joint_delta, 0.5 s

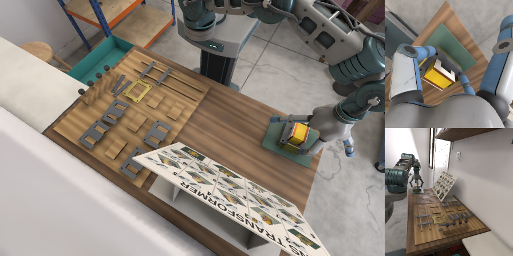R joints -16 -58 59 51 0 70 71, 366 551 59, 0 0 -100, 100 4 0, 87, tips 0 -53 157, 123 0 139, 0 53 157, -124 0 138. Torso joints 591. Base. Camera 758 335 617, -37 -21 -91, -51 86 1

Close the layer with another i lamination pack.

R494507484497500519499501t500500500i501500500m500500500r500500500 B500500500
